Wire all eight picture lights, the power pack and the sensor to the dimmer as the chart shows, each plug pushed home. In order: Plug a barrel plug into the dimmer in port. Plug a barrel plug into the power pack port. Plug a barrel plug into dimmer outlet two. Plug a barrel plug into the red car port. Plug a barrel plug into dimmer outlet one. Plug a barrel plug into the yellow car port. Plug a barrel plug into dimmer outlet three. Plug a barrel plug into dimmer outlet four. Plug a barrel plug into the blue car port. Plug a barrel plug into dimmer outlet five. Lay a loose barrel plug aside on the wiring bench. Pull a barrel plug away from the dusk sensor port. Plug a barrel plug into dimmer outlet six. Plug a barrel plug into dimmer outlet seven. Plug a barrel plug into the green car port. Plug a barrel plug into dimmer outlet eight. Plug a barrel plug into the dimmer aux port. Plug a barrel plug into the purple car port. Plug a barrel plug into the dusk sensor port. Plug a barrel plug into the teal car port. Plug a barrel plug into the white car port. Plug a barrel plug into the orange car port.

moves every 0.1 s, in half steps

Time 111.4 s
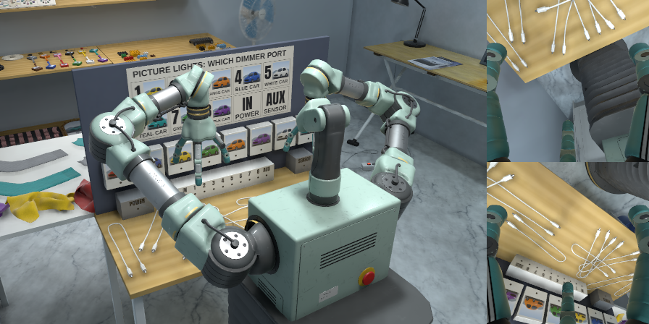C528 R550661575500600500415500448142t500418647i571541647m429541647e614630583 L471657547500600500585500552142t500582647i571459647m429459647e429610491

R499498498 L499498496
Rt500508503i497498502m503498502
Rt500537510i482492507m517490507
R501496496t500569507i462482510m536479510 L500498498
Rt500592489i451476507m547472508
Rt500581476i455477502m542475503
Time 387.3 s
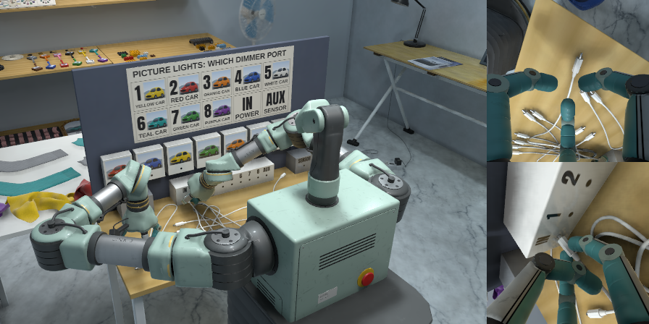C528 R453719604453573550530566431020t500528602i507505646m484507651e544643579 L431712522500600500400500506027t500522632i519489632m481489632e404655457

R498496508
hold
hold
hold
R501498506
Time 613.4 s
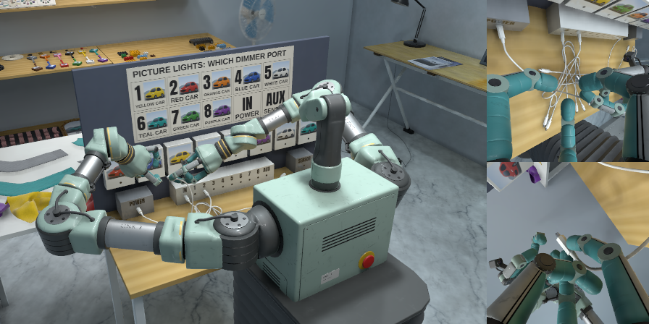C528 R449680571414545477542537417020t500528602i508502646m485507651e564626596 L433674566533571562534430563028t500522632i519489632m481489633e406649462

L471486458487472505500
L466486451484466507500e500470463
L463486446484462507500
L463488446482460506500
L462490450483460504500
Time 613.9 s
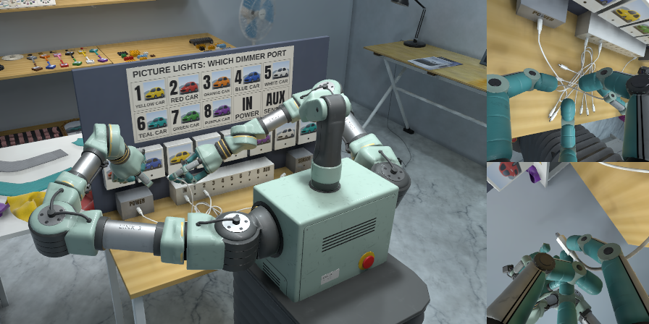C528 R449680571414545477542537417020t500529602i508502646m485507651e564626596 L425672556514579560518439577028t500522632i519489632m481489633e406644453

R500498498 L464492453481460504500
R488500499502506499500 L465492457481460502500
R474502498507512497500e475528500 L466490461481460502500
R457506498511518496500 L467492466482460500500
R445506500513524497500 L470494470484460500500
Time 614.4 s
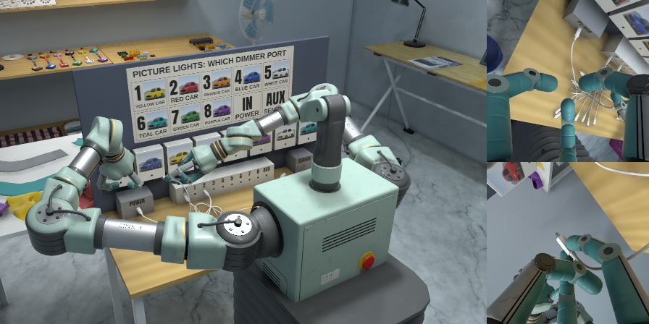C528 R445680571413547483538539416020t500528602i507502646m485507651e561630596 L415671546496587549492451587028t500522632i519489632m481489633e407639450

R438508502513526497500 L473496475484458498500
R436510504513528497500 L476498480484458496500
R437512506513528495500e423518468 L477496484484458496500
R439514506512528494500 L476498486485460494500
R440514509513528495500 L476500488485460494500
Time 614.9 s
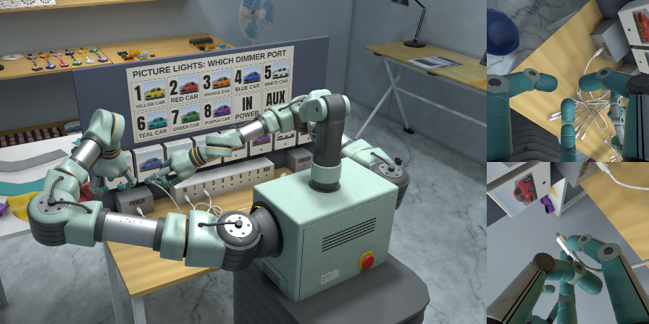C528 R430684573414551506522547414020t500529602i507502646m485507651e545636591 L408671541485592535463462585028t500522632i519489632m481489633e407636453

R443516507513528495500 L478504487485460492500
R443518505514528493500e417502442 L478506489487460493500
R445520508512528493500 L478506487487458493500
R446522512512528493500 L478508489487458493500
R449526517510524494500 L480510489488458491500
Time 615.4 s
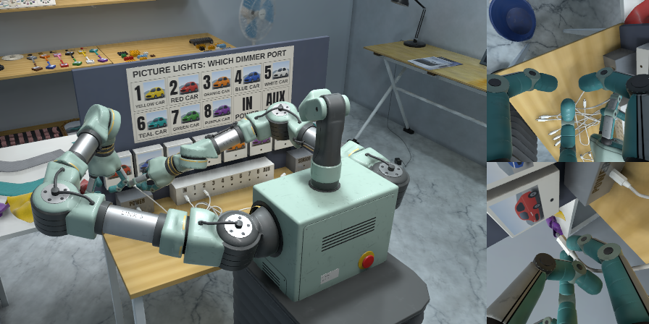C528 R416689576421554529506554416020t500528602i507502646m485507651e528637578 L403673538482596520435473571028t500522632i519489632m481489633e408633458

R457530527507516496500 L480512489490460490500
R465530535504510499500 L482512490492460490500
R479526538 L482514490492458490500
R488522534 L483516492492458490500
R497512522 L485518492493458488500
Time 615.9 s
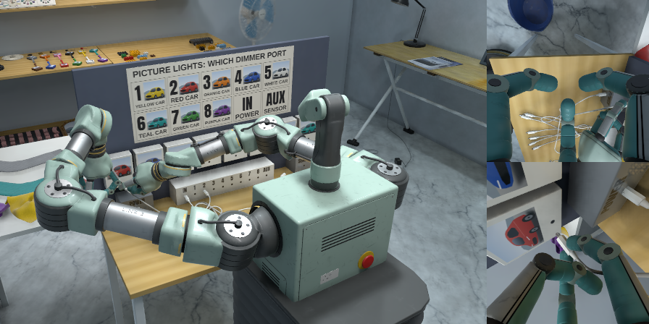C528 R408696583424554537501557418020t500529602i507502646m485507651e520645572 L398677535486599508414484548028t500522632i519489632m481489633e408633462

L485520492494458488500
L487520493496458489500
L489520495496458489500
L490522498496460489500
L492524500498460489500
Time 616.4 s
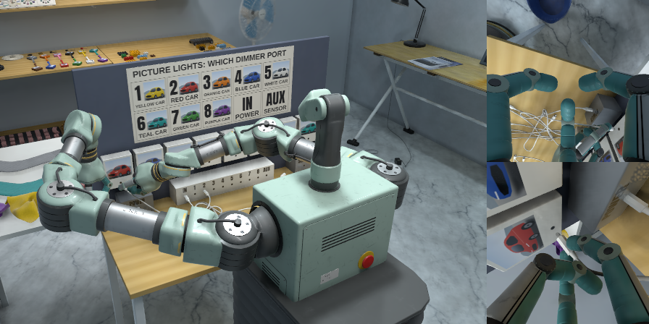C528 R408697584424554537500557418020t500528602i507502646m485507651e520646572 L394682534495600501402494517028t500522632i519489632m481489633e407636465

L496522501500464492500
L498518501500470492500
hold
L502502499500492498500
hold
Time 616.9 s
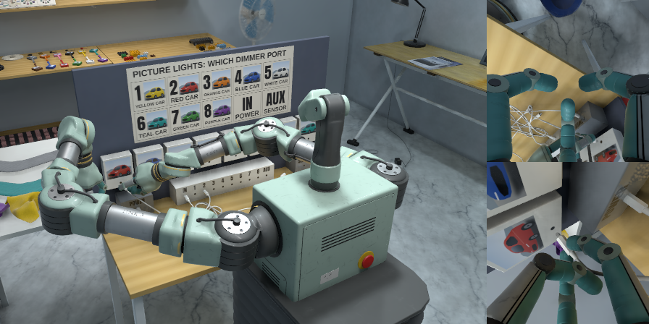C528 R408697584424554537500557418020t500529602i507502646m485507651e520646572 L393686534500600500400500498028t500522632i519489632m481489633e407639466

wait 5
R504496499
hold
hold
R501496502
R497496503500502500500
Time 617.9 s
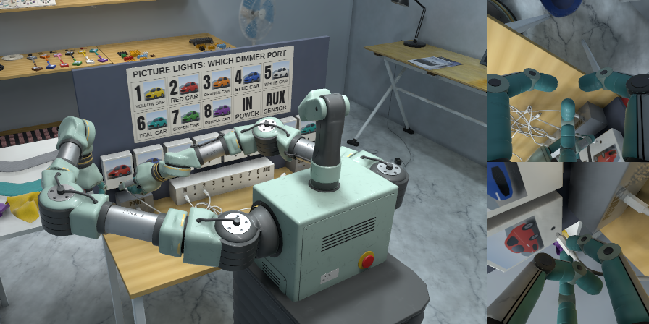C528 R408696585424554537500557418020t500529602i507502646m485507651e520646572 L393686534500600500400500497028t500522632i519489632m481489633e407639466

R495496505498502500500
R495496505498502500500
Re489500487
hold
hold
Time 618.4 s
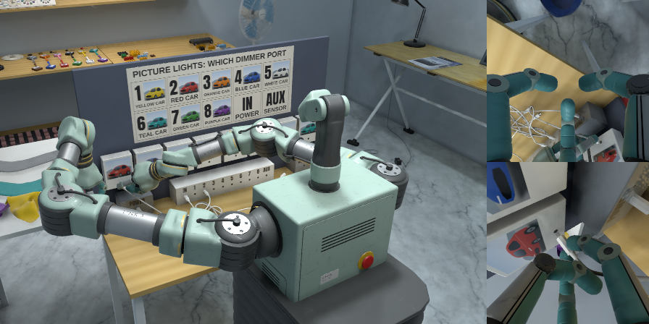C528 R406696586425555537500556417020t500528602i507502646m485507651e519646570 L393687534500600500400500497028t500522632i519489632m481489633e407639466

hold
hold
hold
R504498501502500500500
R504500501504498501500
R504500501
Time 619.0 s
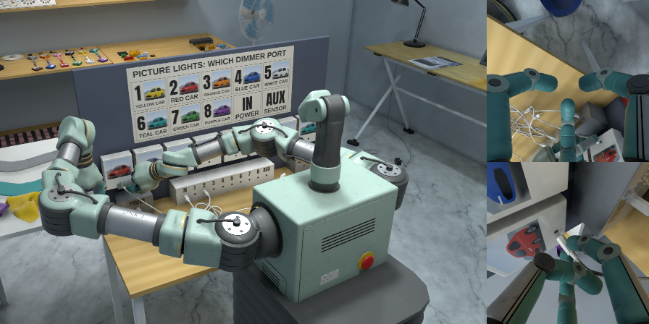C528 R406697586425554538500557418020t500529602i507502646m485507651e519646570 L393686534500600500400500497028t500522632i519489632m481489633e407639466

R504498501
hold
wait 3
R502496500
R501498502
R501498504
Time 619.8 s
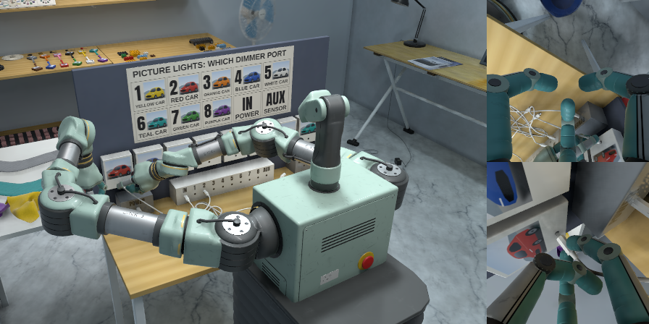C528 R406697587424554538500558418020t500529602i507502646m485507651e519646570 L393686534500600500400500497028t500522632i519489632m481489633e407639466

hold
R503496505
R501496506
R500496508
R500496508
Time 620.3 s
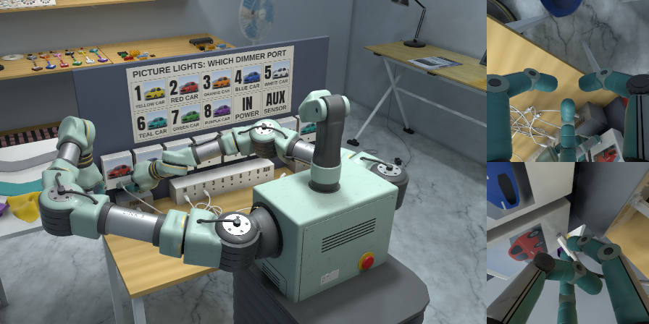C528 R405697587424554537501558418020t500528602i507503646m484508651e518647570 L393686534500600500400500497028t500522632i519489632m481489633e407639466

hold
hold
hold
R503498505
R504498507
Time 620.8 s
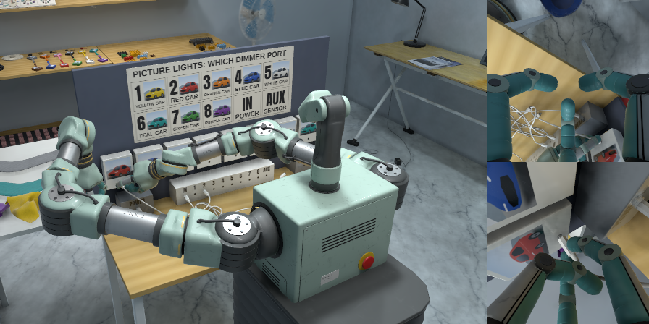C528 R405697588424554537501557418020t500529602i506504646m484508651e518647569 L393686534500600500400500497028t500522632i519489632m481489633e407639466

R504500509
hold
hold
hold
hold
Ri505503500m496503500
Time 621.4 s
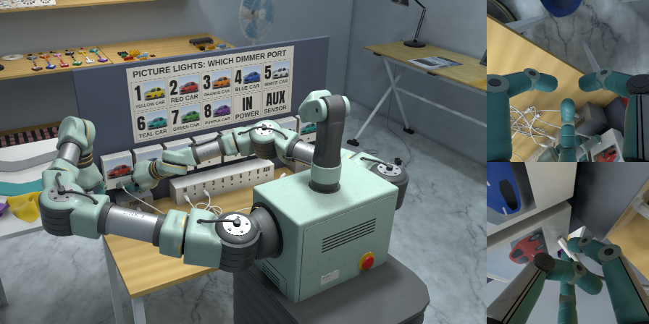C528 R405697588424554537501557418021t500528602i506504646m483509652e518647570 L393686534500600500400500497028t500522632i519489632m481489633e407639466

Rt500499498i505502500
Ri505502500m495503500
R504498501i505502499m495502499
Rt500500499i505503500m496502499
Ri506503501m496503499
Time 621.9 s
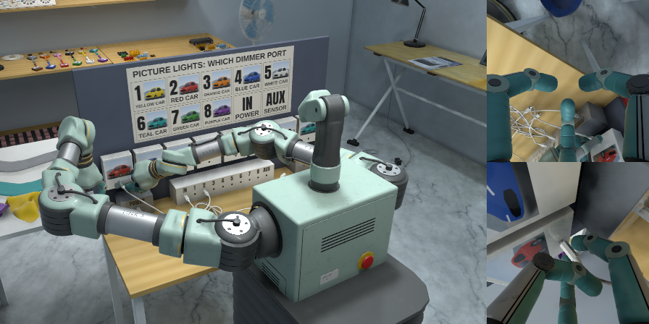C528 R405697590424554538500558418029t500528600i512507645m477512651e518648570 L393686534500600500400500497028t500522632i519489632m481489633e407639466

Ri506503502m497502499
Rt500500501
Rt500500502m499501499
Rt500500502m500500498
Rt500500502
Rm501499498
Rm502499498
R505496497
